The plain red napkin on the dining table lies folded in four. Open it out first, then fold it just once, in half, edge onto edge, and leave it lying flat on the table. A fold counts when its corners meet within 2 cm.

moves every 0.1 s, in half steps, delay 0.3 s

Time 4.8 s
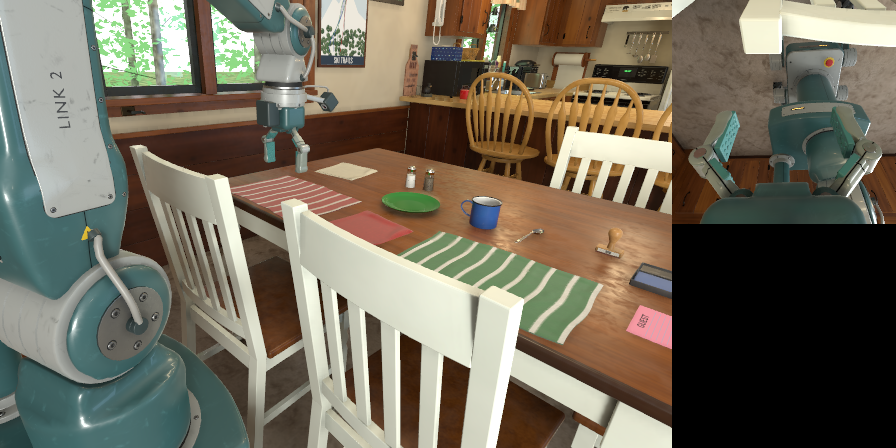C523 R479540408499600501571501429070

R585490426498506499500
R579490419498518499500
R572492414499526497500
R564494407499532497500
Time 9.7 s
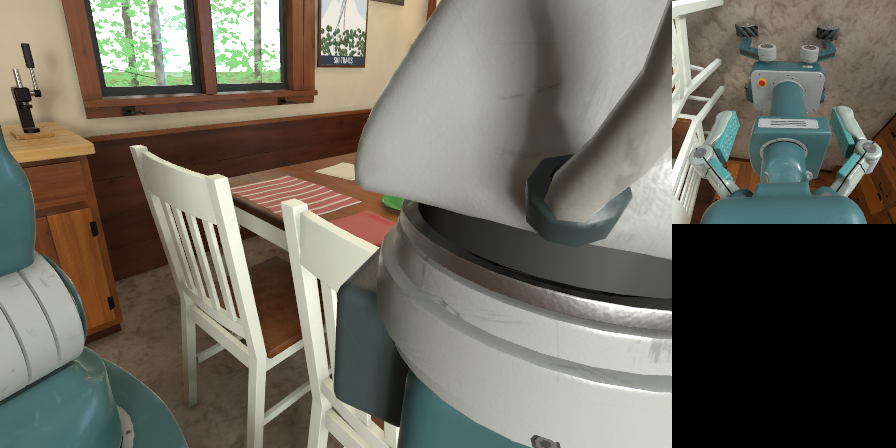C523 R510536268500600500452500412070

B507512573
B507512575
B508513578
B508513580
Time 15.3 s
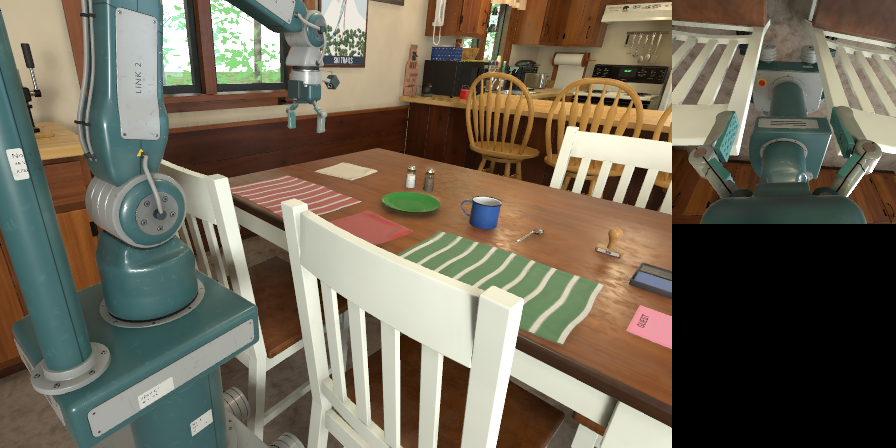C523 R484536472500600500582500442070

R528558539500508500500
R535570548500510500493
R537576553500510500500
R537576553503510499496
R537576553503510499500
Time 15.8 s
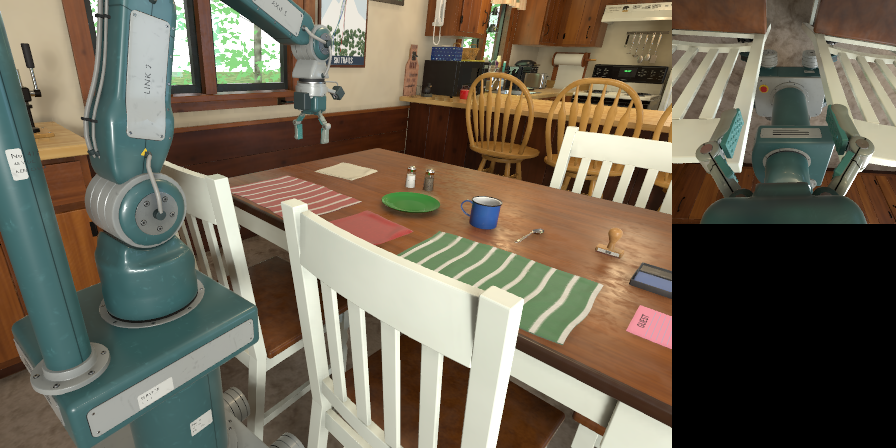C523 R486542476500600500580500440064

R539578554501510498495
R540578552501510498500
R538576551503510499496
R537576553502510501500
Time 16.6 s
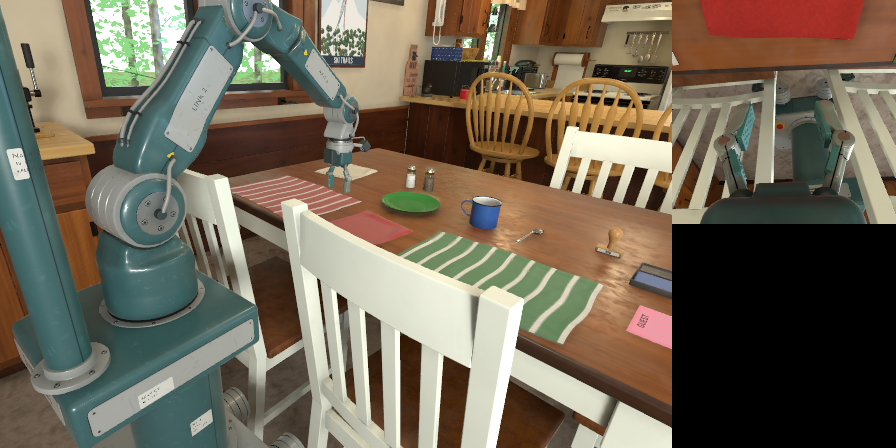C523 R503577500500600499570500429048

R523544530503506499500
R511520517
R503504503501500498497
hold
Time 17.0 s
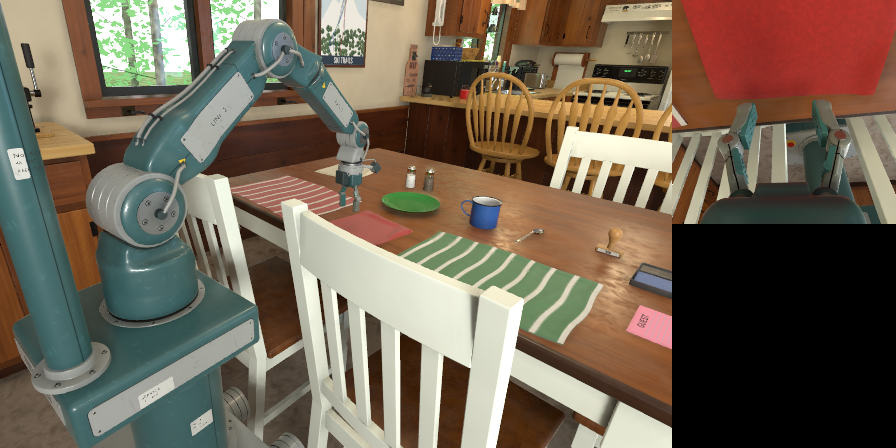C523 R512596512499600499564500423044

hold
hold
hold
hold
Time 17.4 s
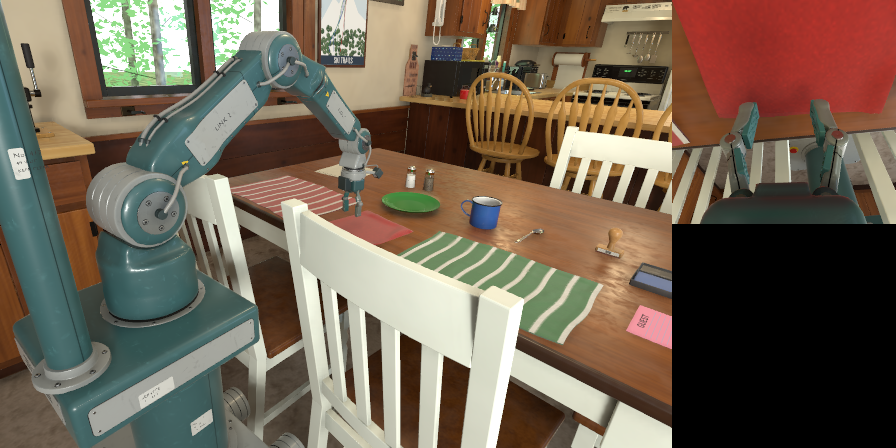C523 R514599514500600500564500423041

hold
R498494499
R498492499
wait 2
R501498498
R501500498
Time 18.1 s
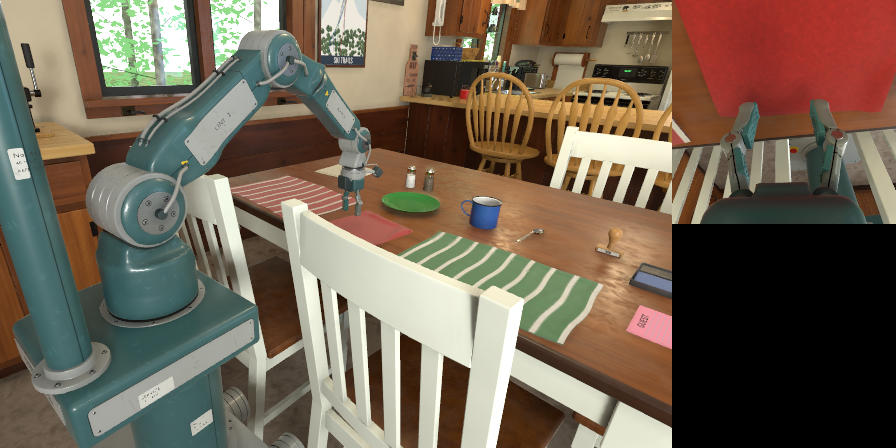C523 R514598514500600500564500423041

R504514501
R507530505
R510544508
R509548510
R508538507
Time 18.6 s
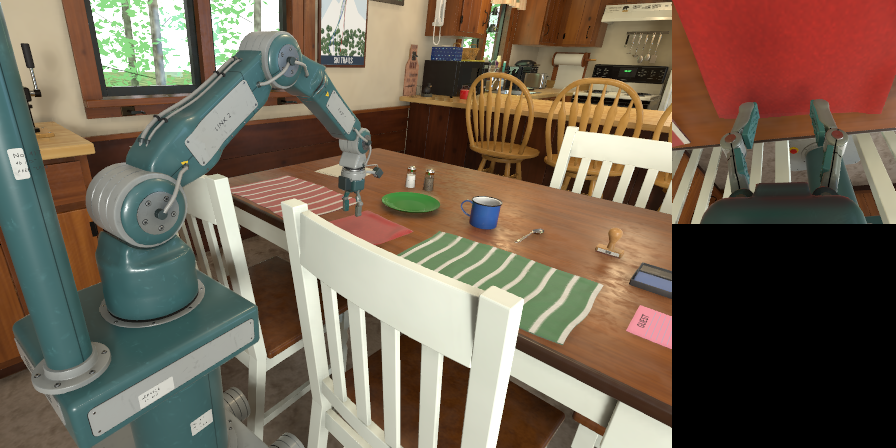C523 R514600515500600500564500423041

R504524501
R501514498
R499512497
hold
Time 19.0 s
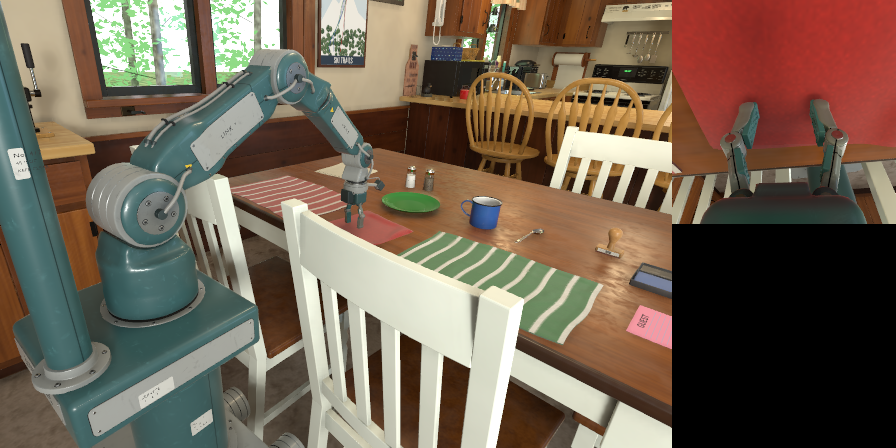C523 R516609517500600500564500423041

hold
R483502489500496500500
R466500482500492500500
R456500476500490500500
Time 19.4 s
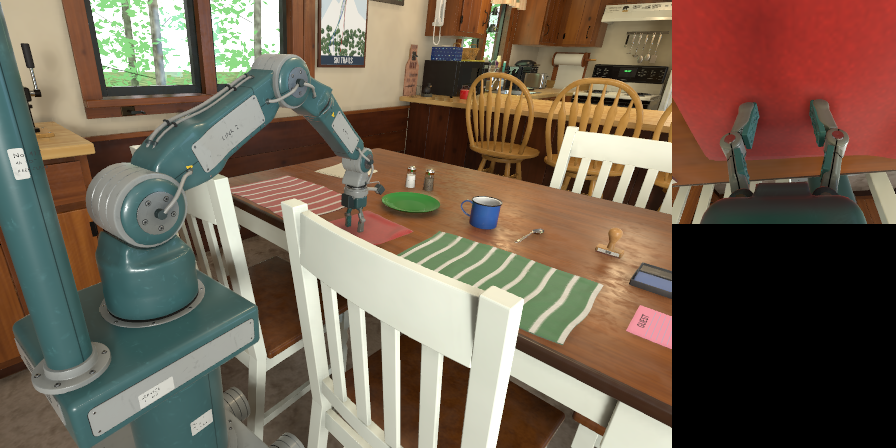C523 R517612517500600500564500423041

R454498475499488502500
R453488477499488502500
R451476483500490500490
R435462501500496500487
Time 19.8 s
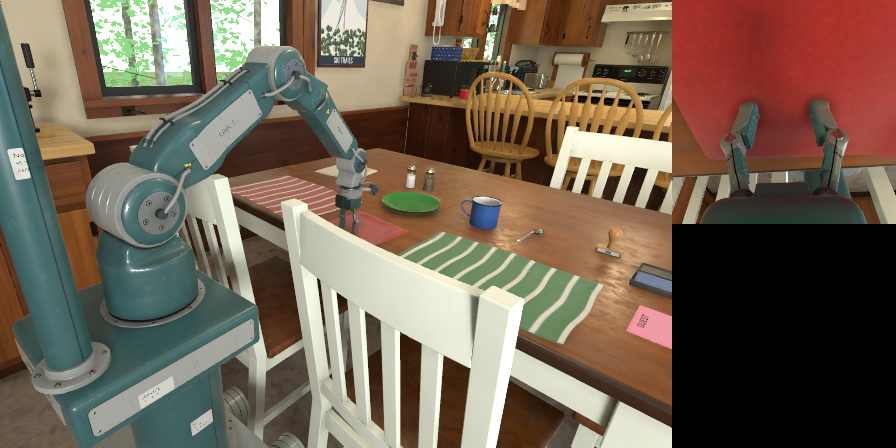C523 R511612514501600500567500426041

R419456516500502500478
R424464518500504500500
R444478512500504500500
R469488507
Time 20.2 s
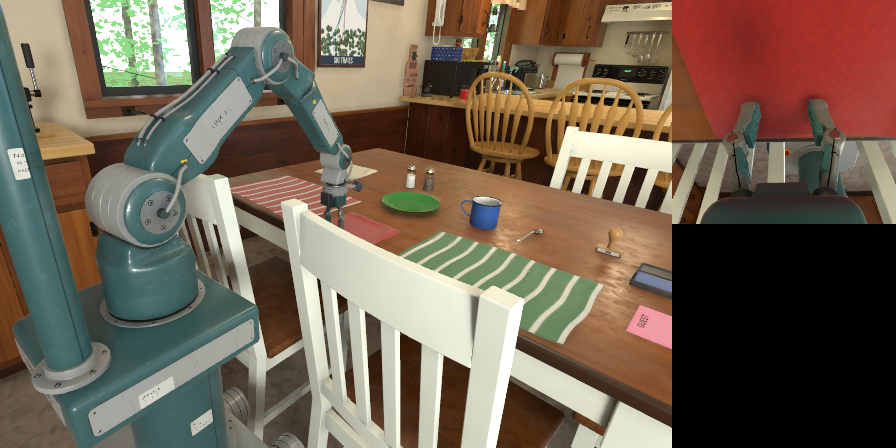C523 R502609511500600500572500431039

R489494500
R499498497499500502500
hold
hold
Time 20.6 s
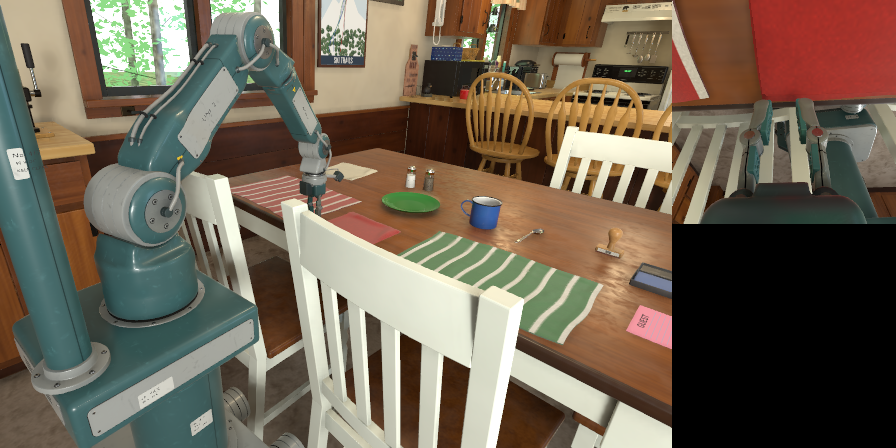C523 R487603514501600500570500429019

R496512494500502500500
R494528489500506500500
R495530490
R498520493
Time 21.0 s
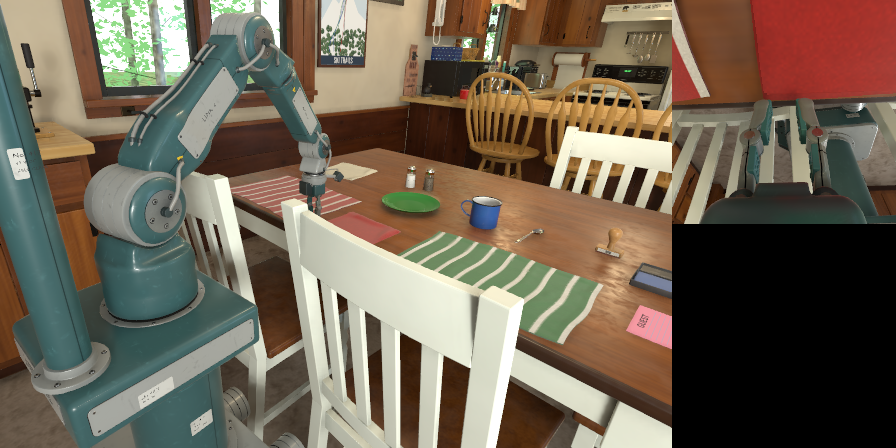C523 R487603514500600500570500429019

R498516495
R499514497
hold
hold
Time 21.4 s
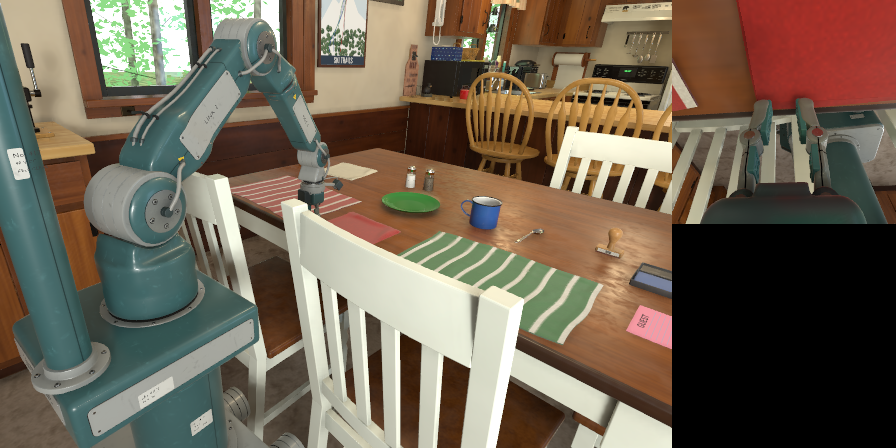C523 R486609513500600500568500427019

R499498497
hold
hold
hold
R500498500500506500491
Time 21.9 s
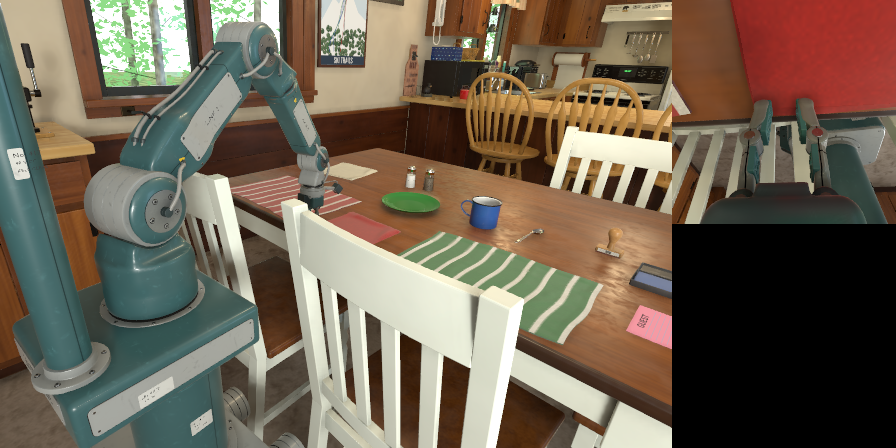C523 R486612513500600500568500427019

R500498500500508500491
R499498497500500500492
R499498497500494500495
R499496497500492500495
R500496500500492500500
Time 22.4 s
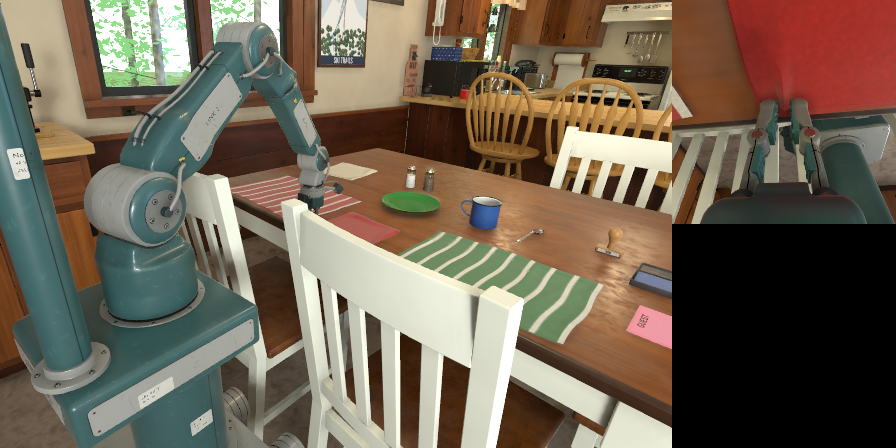C523 R486612513500600500566500425010

R500498500500498500500
R499496497500506500500
R499490497
R501482498
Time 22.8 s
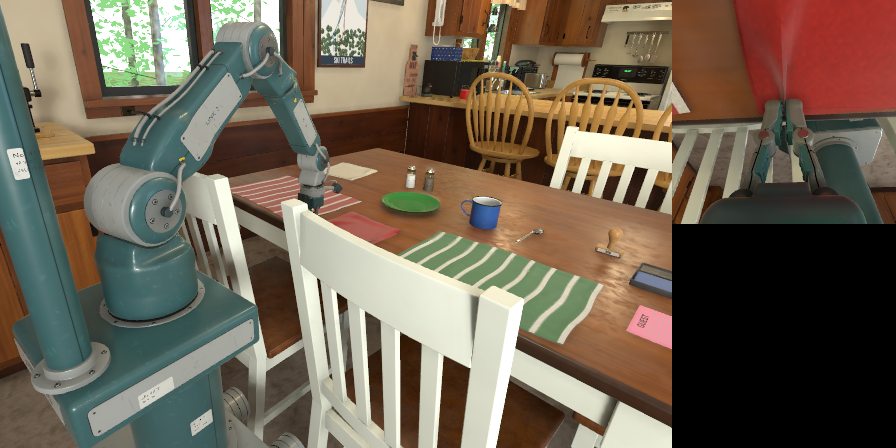C523 R486611513500600500570500428002

R500472500
R500468500
R499480497
R499492497
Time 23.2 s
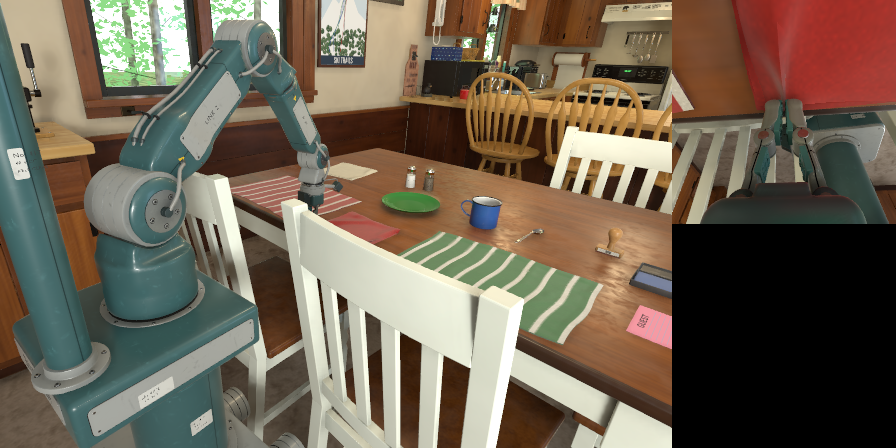C523 R486610513500600499568500426002

hold
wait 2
R512480509503500499500
R525462523505500498500
R536448534506500496500
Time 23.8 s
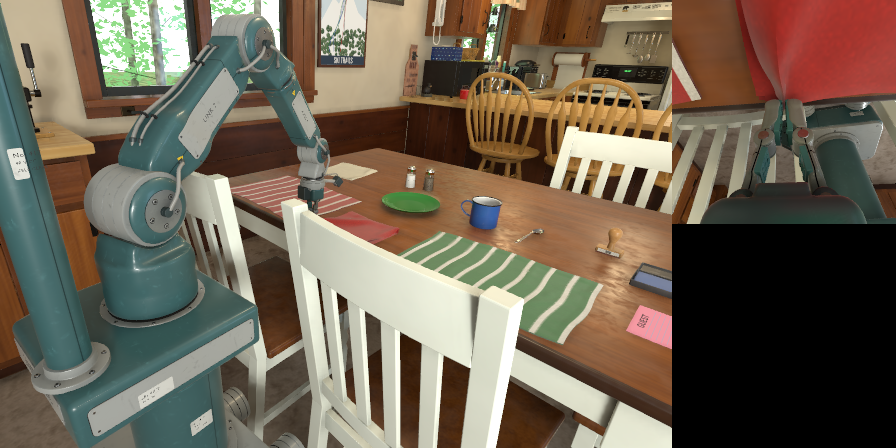C523 R486606513500600499568500426002

R543442538506500496500
R549440540506500496500
R550442543509500495500
R552448548511500494500
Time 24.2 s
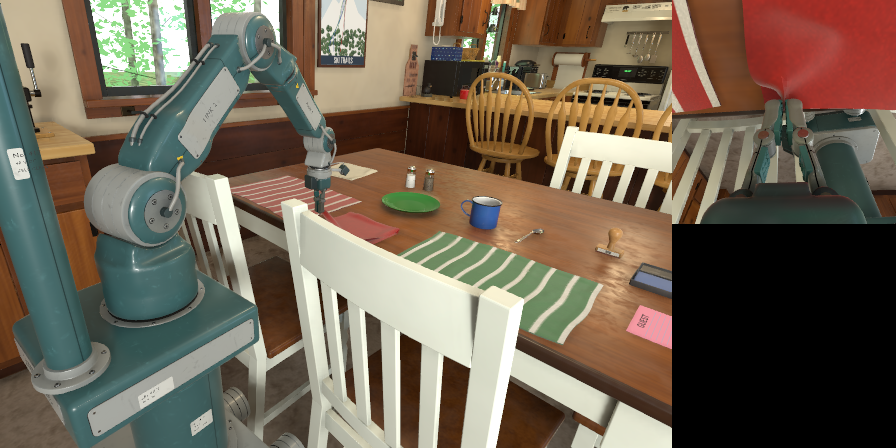C523 R492598519502600503568501427002

R558456550512500492500
R561466554518500488500
R562474556524500483500
R563484559526500482500
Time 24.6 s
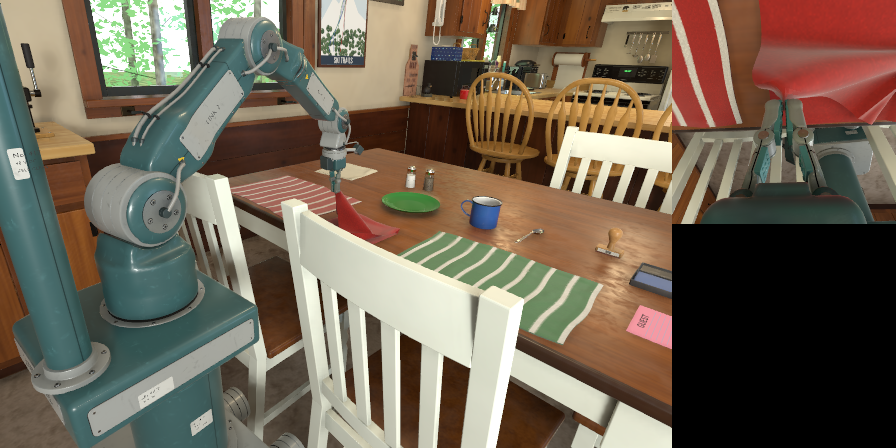C523 R503586529506599510568503427002

R565492558527500480500
R564502557527500480500
R562512556526500482500
R556520550524500483500
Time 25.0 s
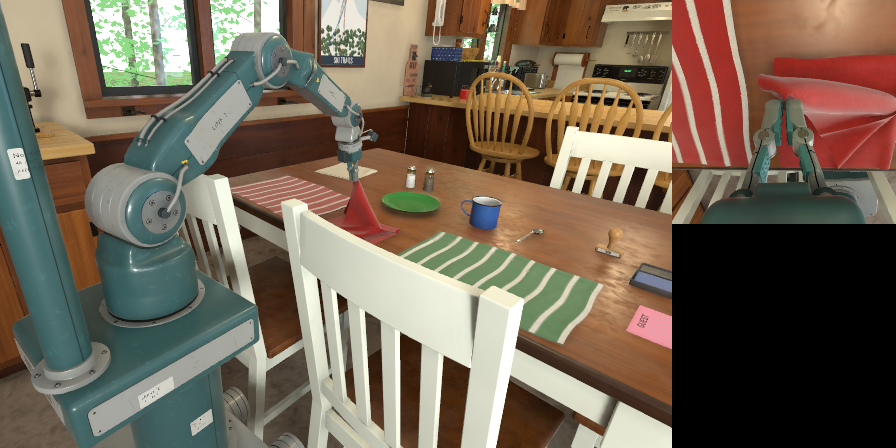C523 R518582542517595526568508428002

R549526545524500483500
R544532541522500483500
R541538538521500485500
R539542537521500485500
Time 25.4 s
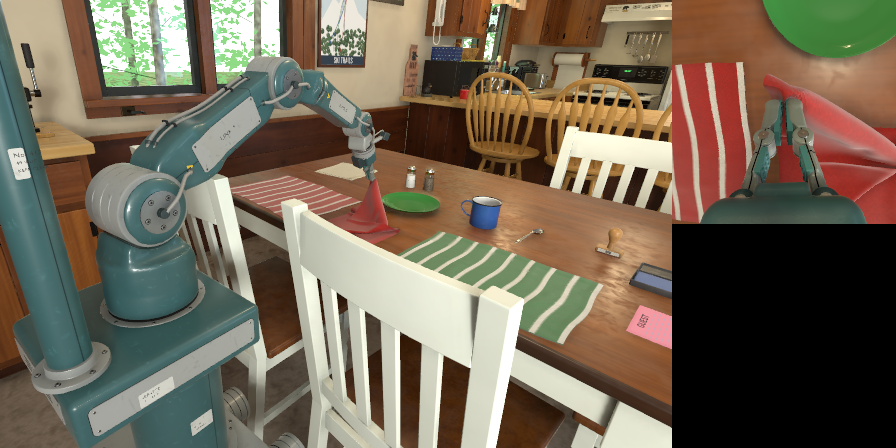C523 R531585554529586542570512429002

R540542535521500485500
R535538531518500486500
R527530525515502489500
R512516513
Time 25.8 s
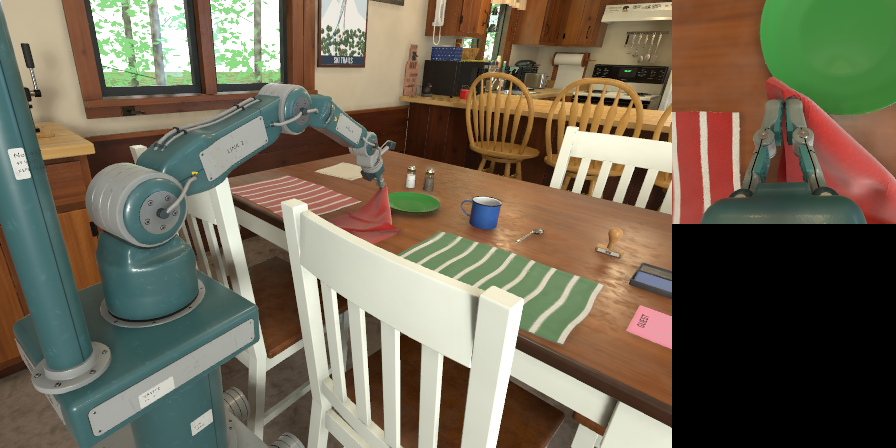C523 R541594563538575555571514431002

R501502503503500497500
hold
R499498497
R499498497
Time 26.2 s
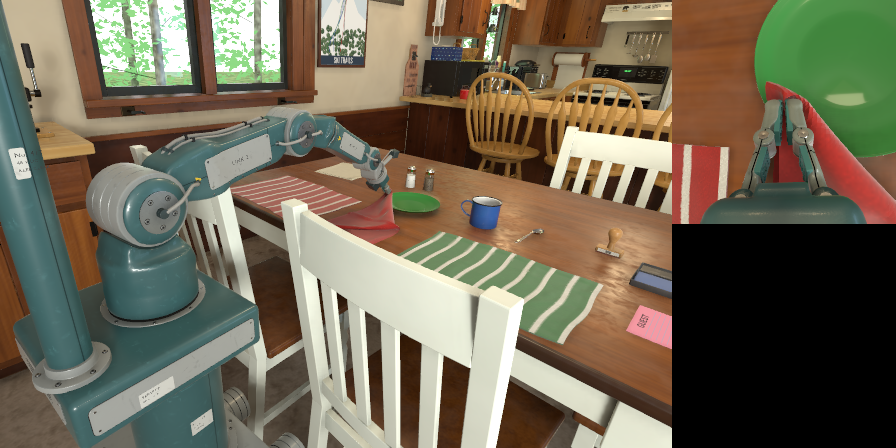C523 R546600568543567560571515432002

R499498497500500500523
R498496499501502503500
R498496499503504503500
R499494497502500501500
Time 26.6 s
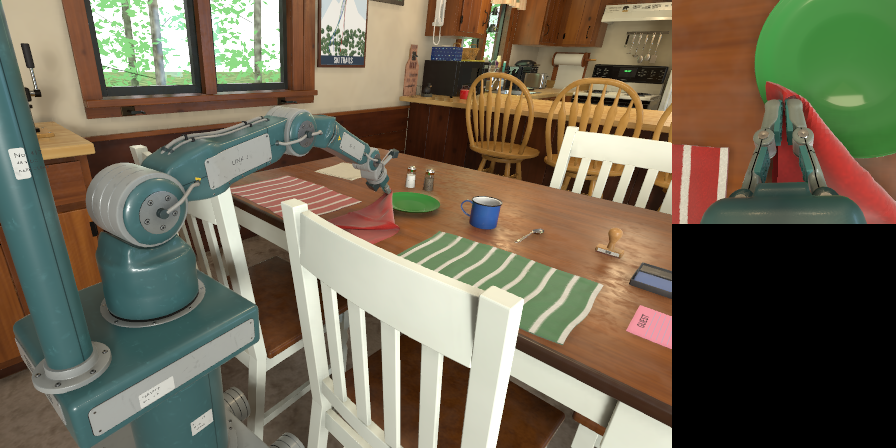C523 R546600568543567560572515432002

R498488495499496497500
R494472489
R486456482499502502500
R475448475498516516500
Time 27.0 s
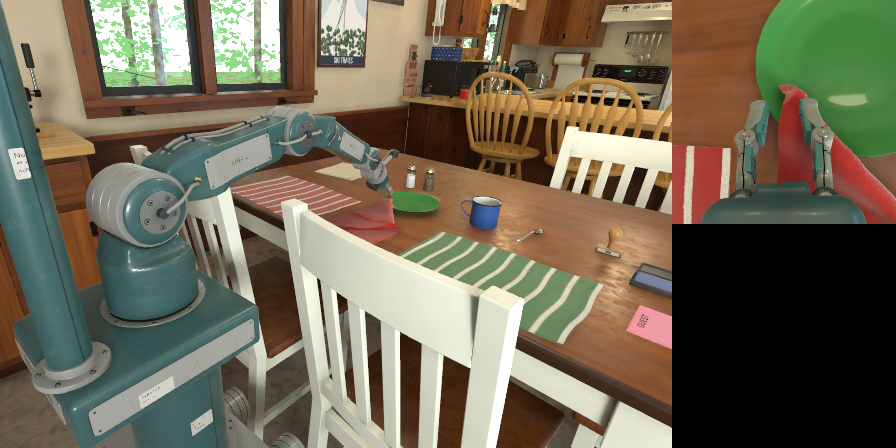C523 R546600568543567561571516432025

R465454469496534533500
R459468467495548545500
R457482468495558556500
R457492468496562561500
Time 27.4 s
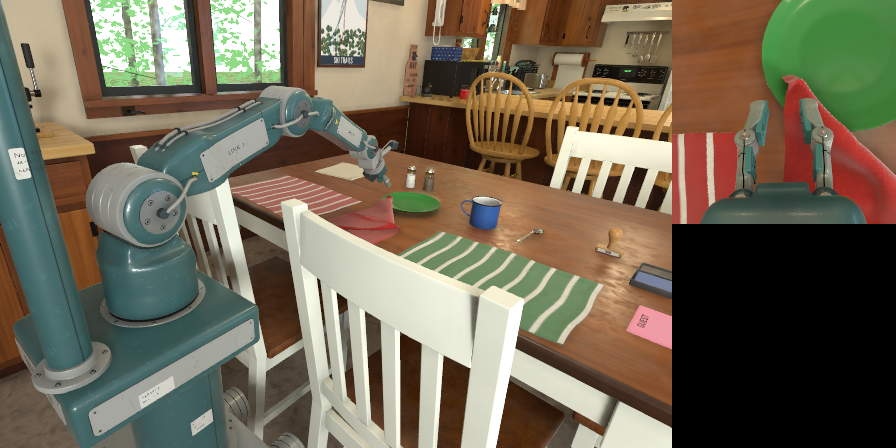C523 R542591564542571557564521426025

R457498468494564560497
R454508463489568551497
R453520456481572542497
R452528453477576538500
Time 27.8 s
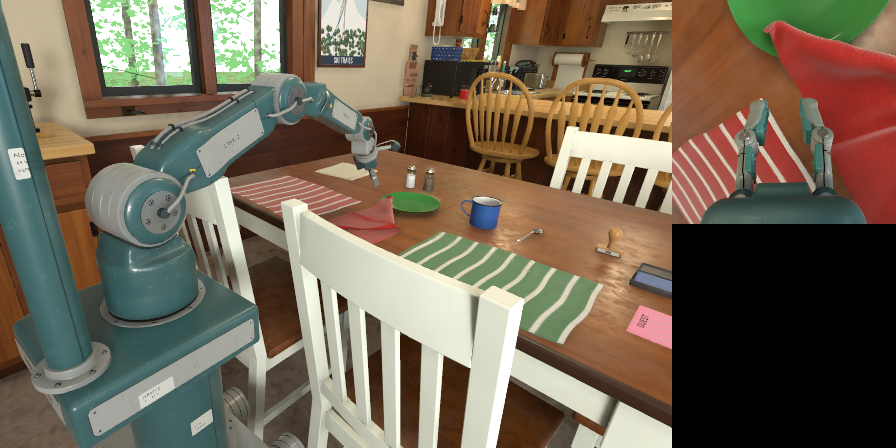C523 R532588557529588538515535408025

R454532452475576535500
R461530457477568532500
R467526463482556525500
R481514477490532515500
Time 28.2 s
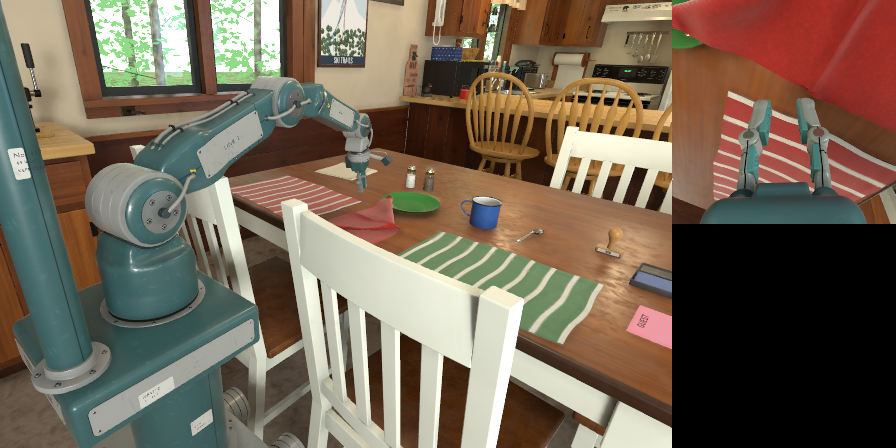C523 R522593548513598513454518413020

R493502491
R497498497499502502500
hold
hold
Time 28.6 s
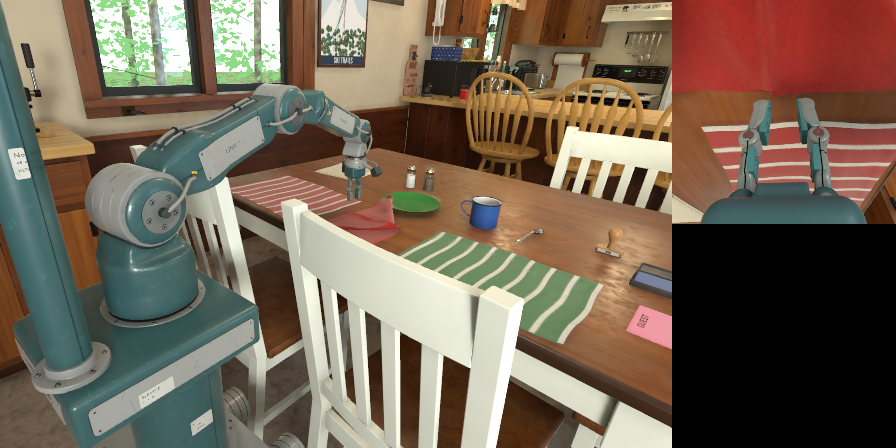C523 R517597542500600500427500432020

R496514500
R492532503
R487544506
R486544508
R490536505
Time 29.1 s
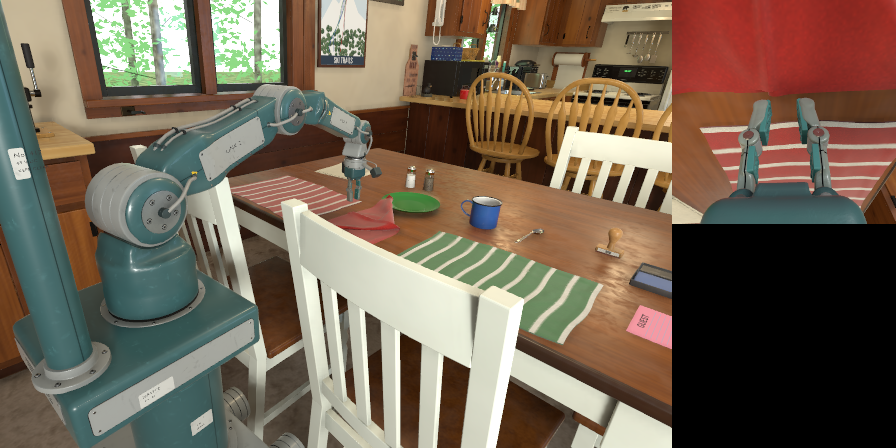C523 R516599542500600500426500432020

R495520502
R497514501
R498512499
hold
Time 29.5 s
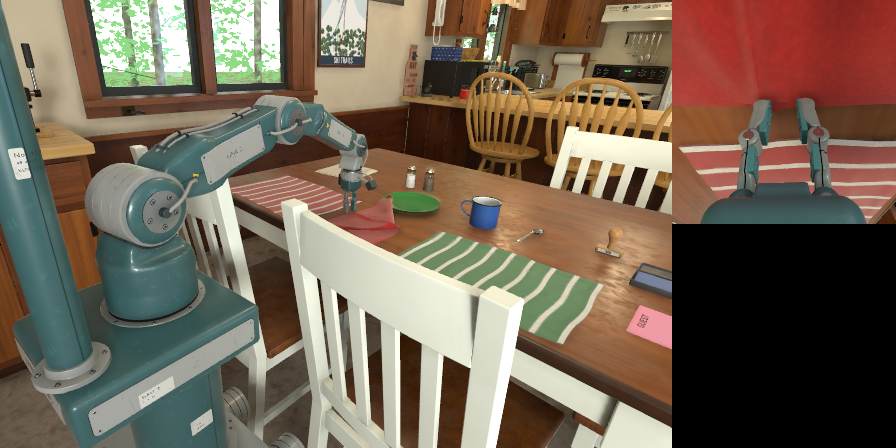C523 R514609544500600500426500432020

R499500497500500500497
hold
hold
hold
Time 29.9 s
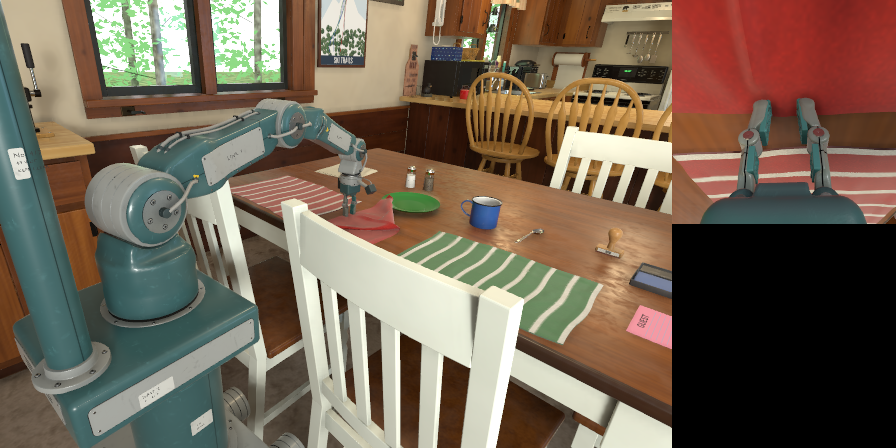C523 R514611544500600500426500432020

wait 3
R499500497500504500491
R499498497500506500491
R499498497500500500492
R497498497500494500495
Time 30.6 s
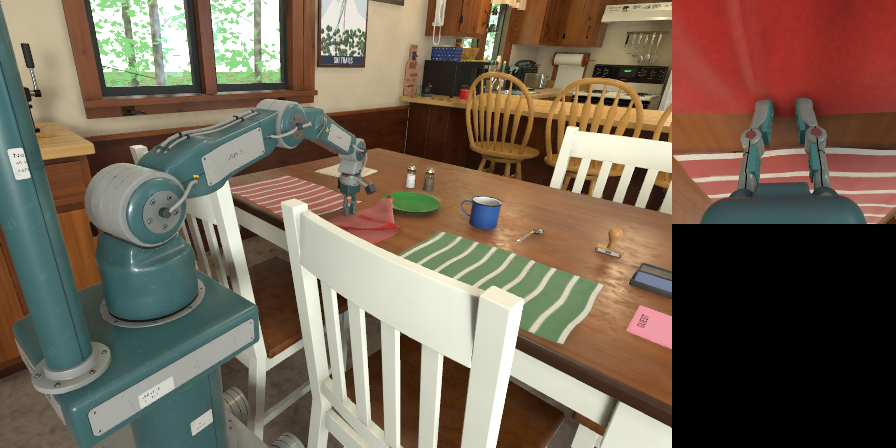C523 R514611544500600500426500432018

R499498497500492500500
R499498497500492500500
R499498497500500500500
R499496497500506500500
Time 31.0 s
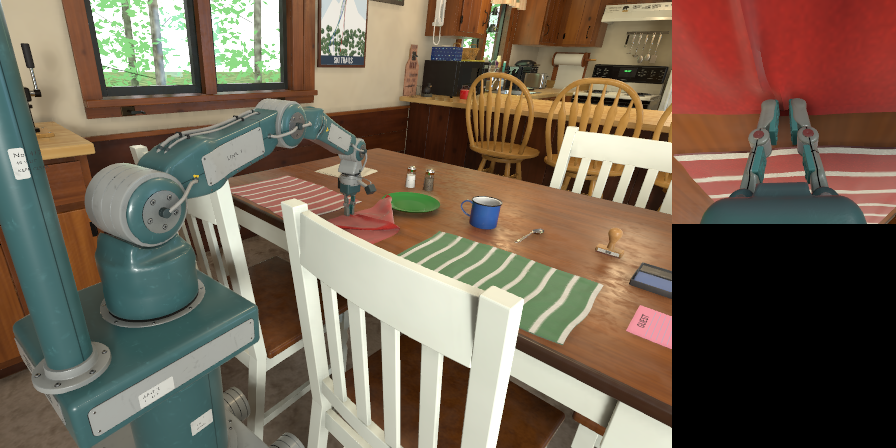C523 R514611544500600500426500433008

R499490497
R499482497
R501472498
R501468498
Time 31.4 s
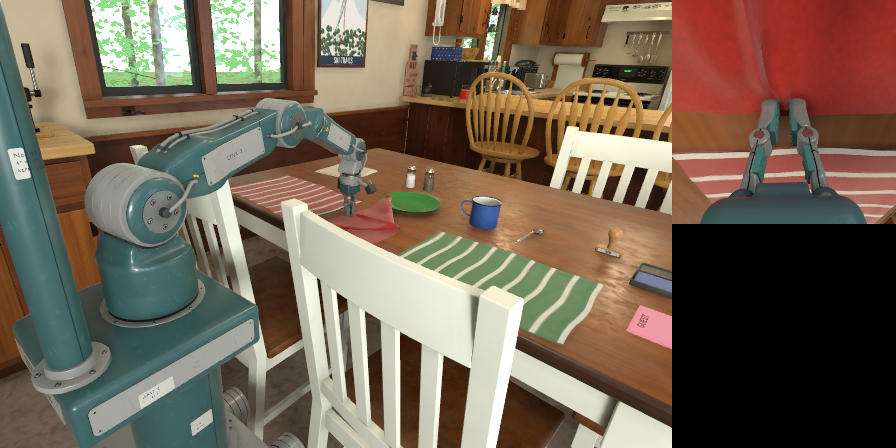C523 R514611544500600500427500432005

R499478497
hold
R498496499
hold
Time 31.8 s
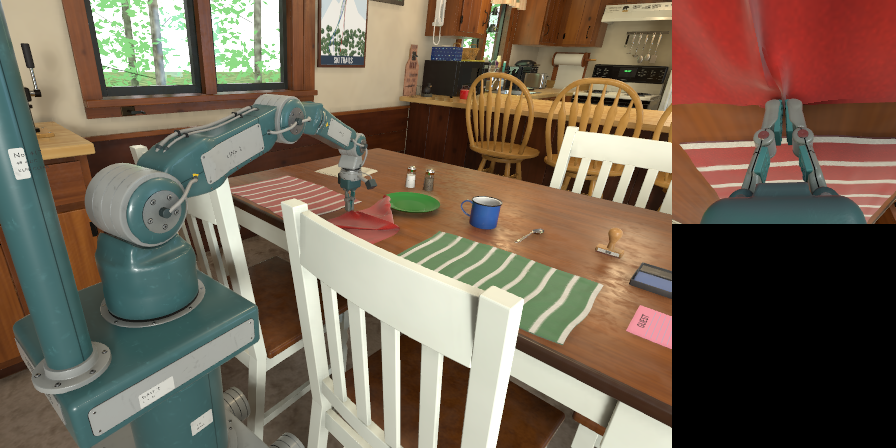C523 R514607544500600500427500432002

hold
R515480495503496497500
R532464495507492494500
R545450494509488493500
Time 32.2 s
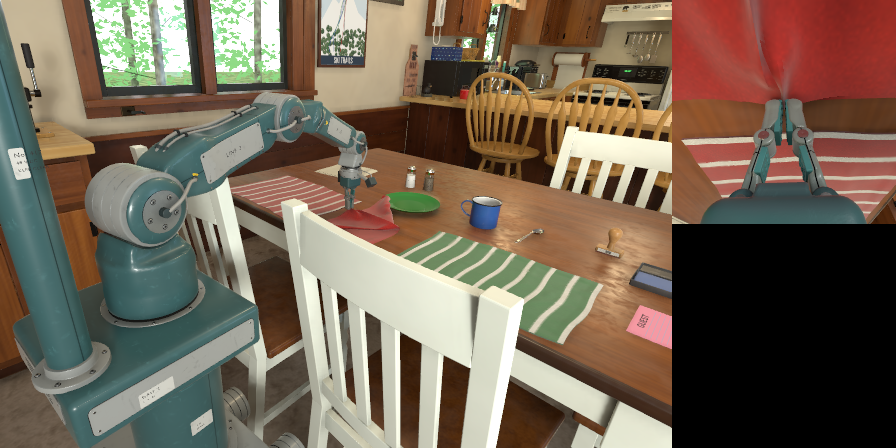C523 R514606544500600500427500432002

R552446493512486492500
R561444492513484488500
R564448491512480485500
R570456491514478482500
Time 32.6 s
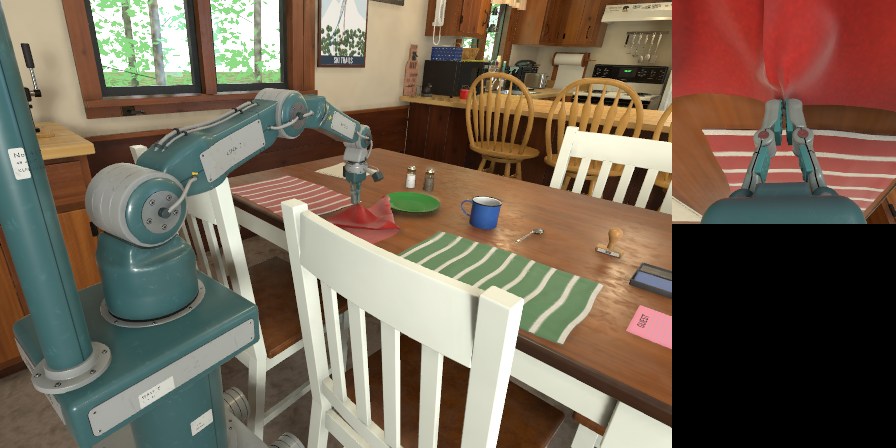C523 R518601544503600503430504429002

R573464490515476478500
R575474489514476475500
R577480489515476474500
R574492492513476473500
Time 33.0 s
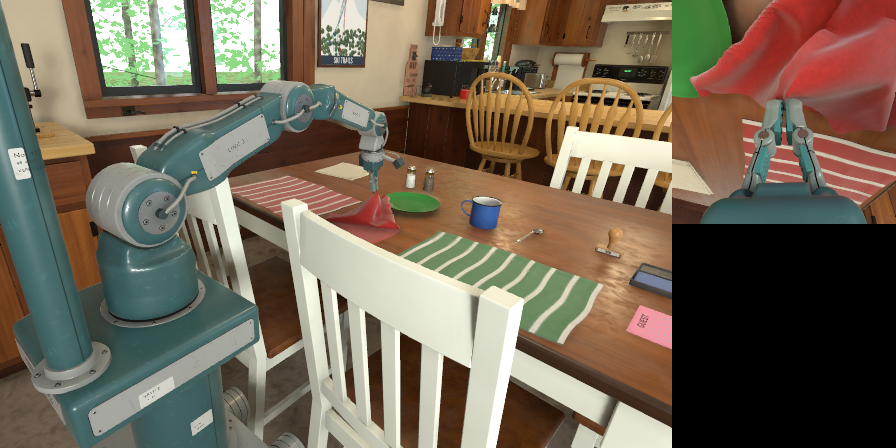C523 R532590542511598514441518421002

R570504491512480470500
R564518491511484472500
R559528491509486471500
R554536493509488471500
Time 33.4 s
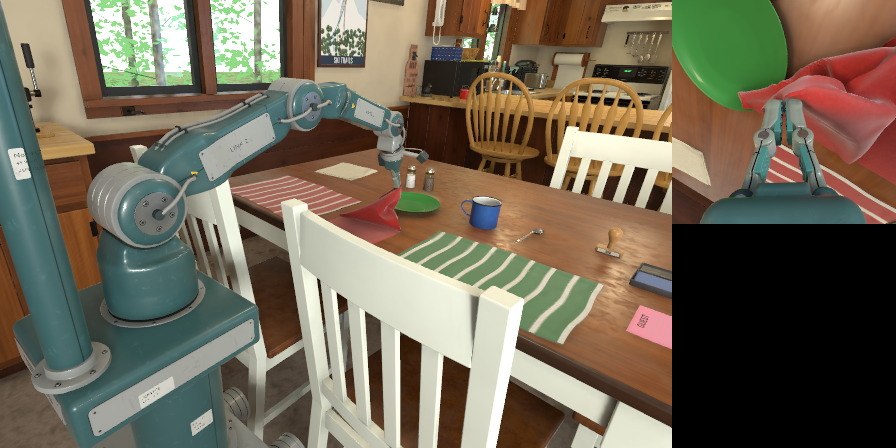C523 R551586540527592529464537414002

R552536493508488473500
R552538493508488473500
R552536493508488473500
R545532494507490477500
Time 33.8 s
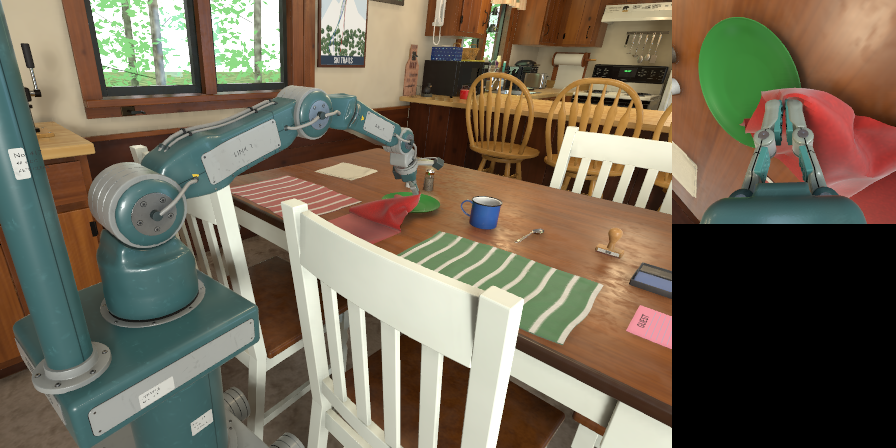C523 R565592539542582539484549414002

R536528495507492481500
R519516495504496489500
R503502497502498494500
R498496499
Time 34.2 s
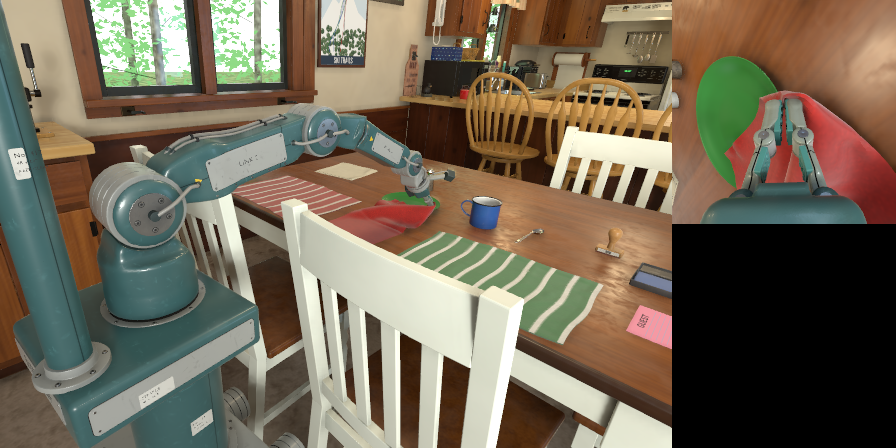C523 R576599538552572546499554416002

hold
hold
hold
hold
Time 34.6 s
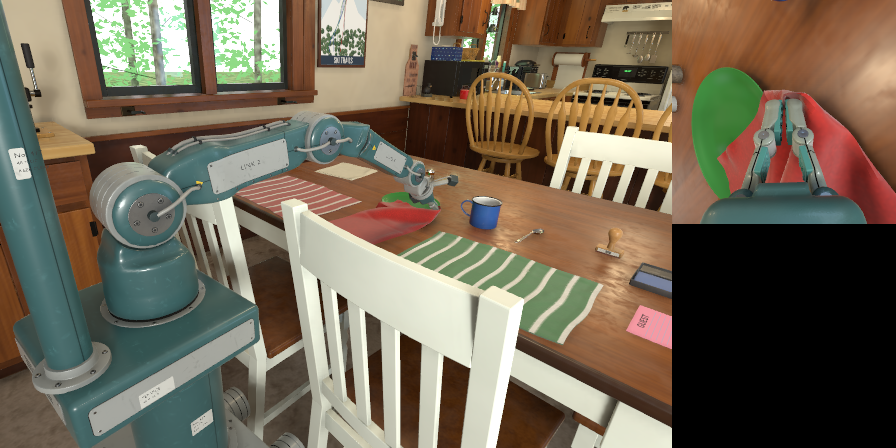C523 R580602537555567550506556418002

hold
R496496500
hold
hold
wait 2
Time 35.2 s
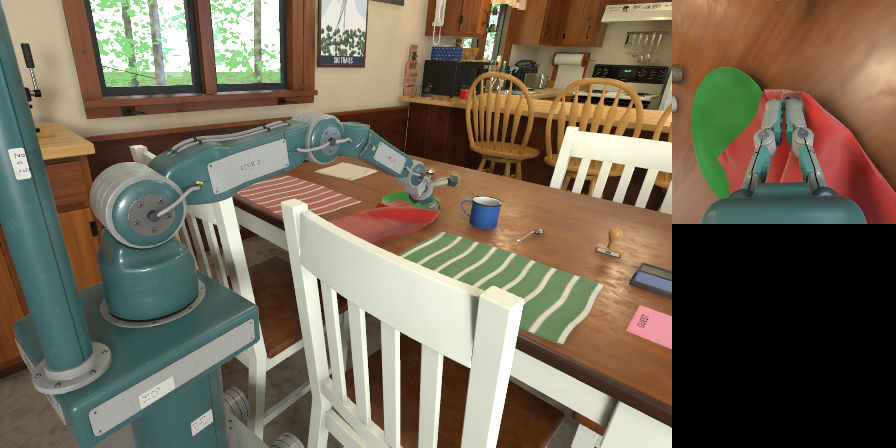C523 R579602537555567550506556418002

hold
R498496499501502503523
R499496497503504503500
R499494497502502501500
R497488497499498497500
R490472492497496497500
R481454488499500502500
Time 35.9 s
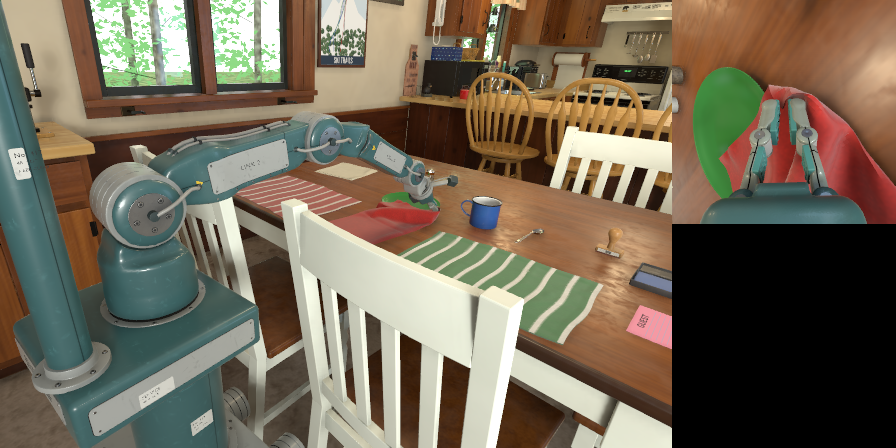C523 R579602537555567550504557418013

R463442490502514518500
R444442495501528535500
R430450503502540550500
R422464508502550561500
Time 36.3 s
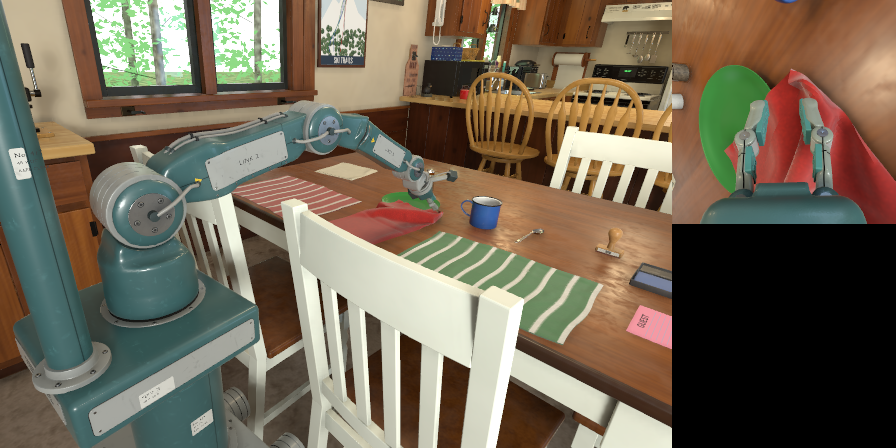C523 R577597536555567550505557418025

R414482511498558559500
R414498511493562555496
R412516511488566553500
R415526508486568548494
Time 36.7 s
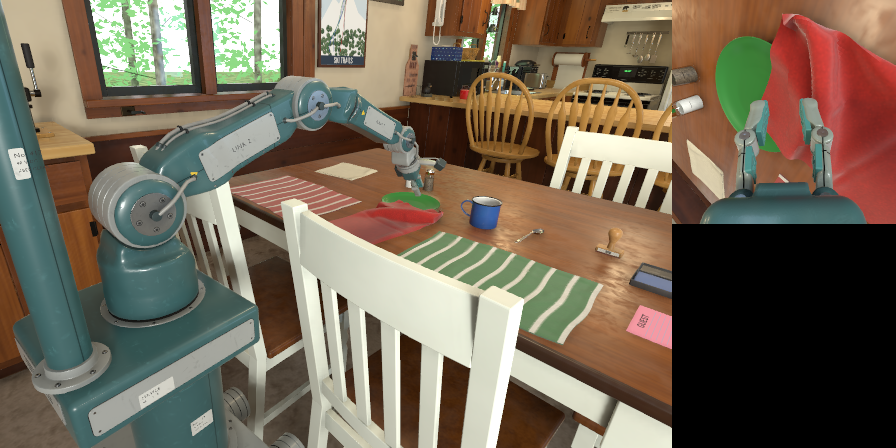C523 R565588536544581539470554422025

R427526506487558540500
R443520503488544530500
R468510500493524517500
R487502499498508506500
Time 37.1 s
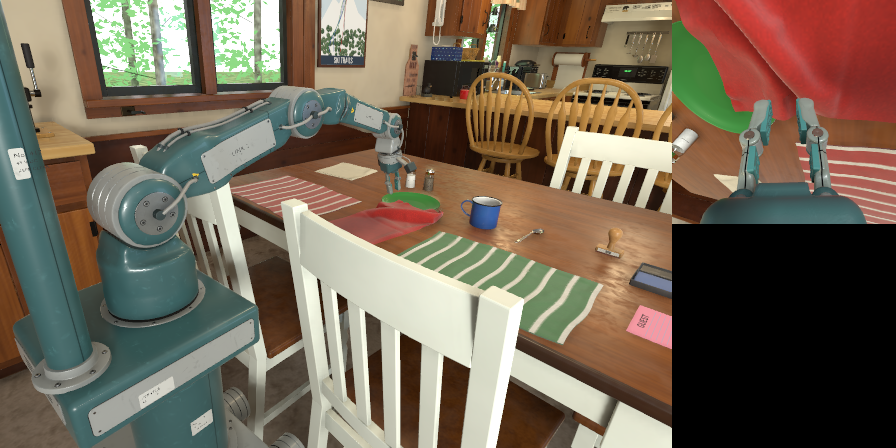C523 R544590539518597516415524452019

hold
hold
hold
hold
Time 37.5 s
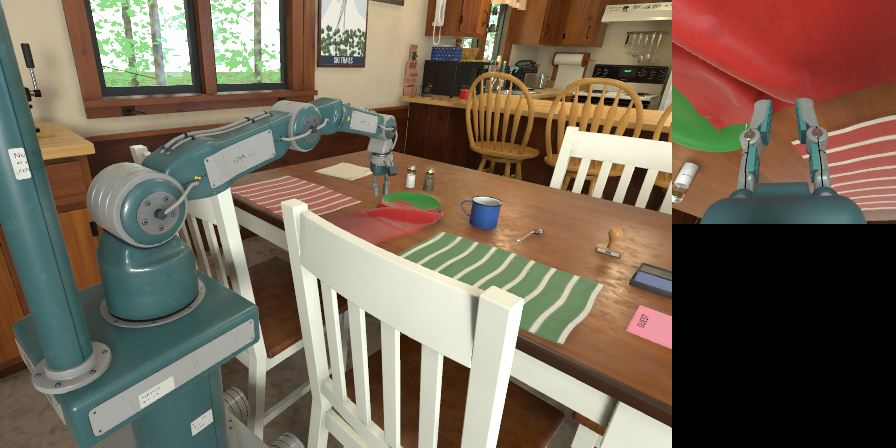C523 R537592540507599508405509470019

R500498496
hold
hold
hold
R480500490499496502500
